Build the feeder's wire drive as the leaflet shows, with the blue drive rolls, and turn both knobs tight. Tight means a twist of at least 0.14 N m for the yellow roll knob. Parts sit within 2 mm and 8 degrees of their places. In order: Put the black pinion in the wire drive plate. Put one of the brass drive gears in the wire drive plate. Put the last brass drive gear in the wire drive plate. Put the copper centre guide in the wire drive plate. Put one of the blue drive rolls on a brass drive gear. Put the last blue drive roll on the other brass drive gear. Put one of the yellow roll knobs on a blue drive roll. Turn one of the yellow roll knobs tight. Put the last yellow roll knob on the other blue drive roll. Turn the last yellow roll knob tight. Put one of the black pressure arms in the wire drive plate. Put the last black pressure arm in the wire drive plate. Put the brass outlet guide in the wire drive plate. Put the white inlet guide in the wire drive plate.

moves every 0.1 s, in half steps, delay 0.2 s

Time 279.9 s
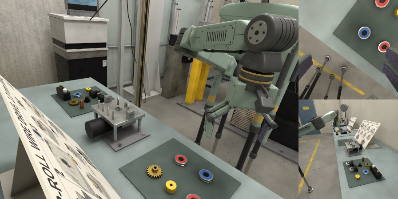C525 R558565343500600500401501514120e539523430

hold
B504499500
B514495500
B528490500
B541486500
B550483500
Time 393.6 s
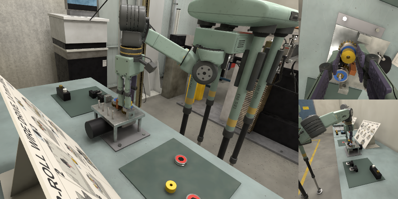C525 R488566387500600500460500408030e488520476

R500500500502392501500e497506498
R500500500502388501500e498502499
R500500500500398500500e503494502
R500500500500438500500
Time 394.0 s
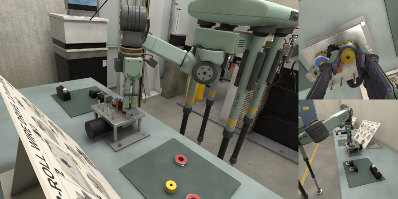C525 R488566387499600500541500409030e485526474

R500500500500478500500
hold
R500500500500500500482
hold
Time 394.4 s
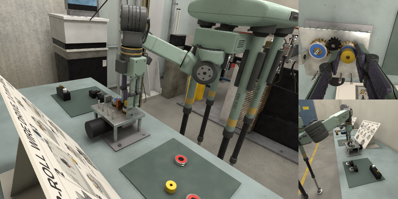C525 R488566387499600500572500431030e486526475

hold
hold
hold
hold
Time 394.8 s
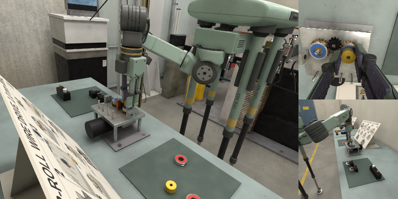C525 R488566387499600500572500431025e486526475

R501500498500508500500
R501500498500546500500
R501500498500588500500
R500500500500608500500e519454508
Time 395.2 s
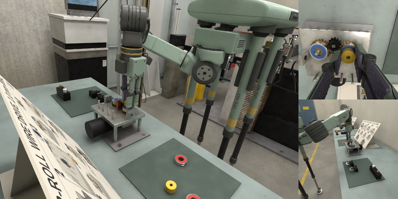C525 R488566387499600500568501426024e486526475

R500500500500612500500e513470506
R500500500500610500500e508486503
R500500500500608500500e502496501
R500500500499610502500e502496501
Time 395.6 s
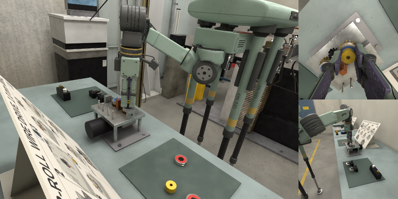C525 R488566387500600501494501400024e489518476

R500500500499602502500e496510499
R500500500500566500500
R500500500500524500510e496510499
R500500500500502500506
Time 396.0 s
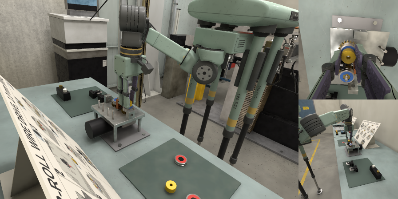C525 R488566387500600501427500432024e489518476

hold
hold
R502500501499494502500
R502500501500460500500
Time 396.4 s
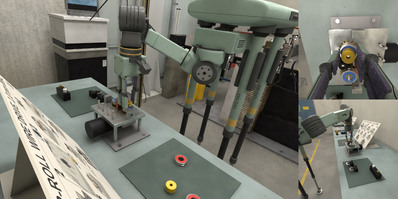C525 R488566387500600501424501435030e488520475

R500500500500424500500
R498500499500408500500
R500500500500404500500e489524494
R500500500500402500500e498502499
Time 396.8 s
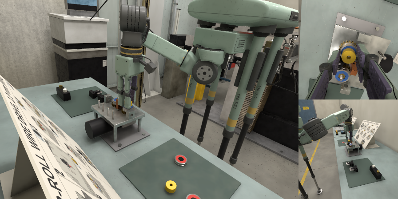C525 R488566387500600500454500411030e487523475

R500502500500410500500
R500500500500446500500
hold
R500500500
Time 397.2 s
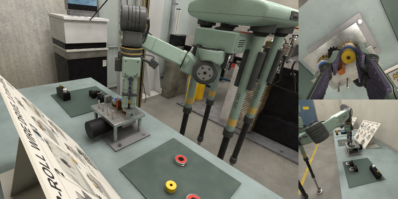C525 R488566387500600499520500402030e485527475

R500500500502500501482
hold
R500500500500502500500
hold
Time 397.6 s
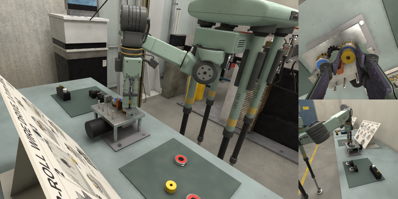C525 R488566387499600500523500403028e485528474

hold
hold
R500500500500506500500
R500500500500536500500
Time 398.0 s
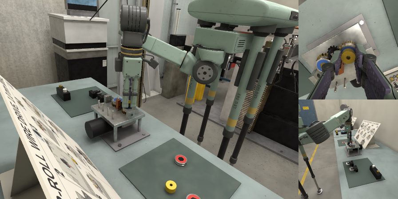C525 R488566387499600500522500403024e485528474

R500500500500570500500e512470507
R500500500500584500500
R500500500500588500500
R500500500500588500500
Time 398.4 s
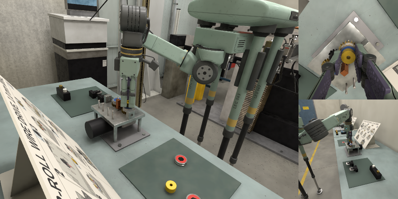C525 R488566387500600501487500401024e486524475

R499500502500588500500e511478506
R502500501499562502500e499504502
R502500501500536500500
R502500501500516500500
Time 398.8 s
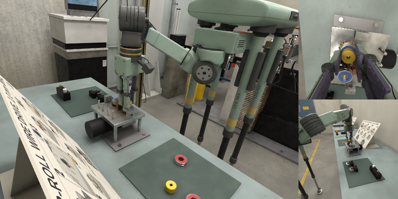C525 R488566387500600500432500427025e489518476

R502500501500506500500
hold
hold
R502500501500500500510
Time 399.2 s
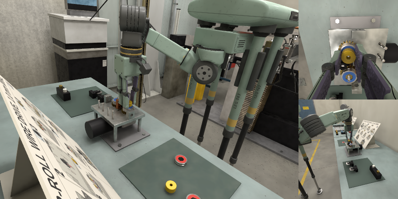C525 R488566387500600500424500435024e488519476

R502500501500500500506
hold
hold
R500488497500502500500
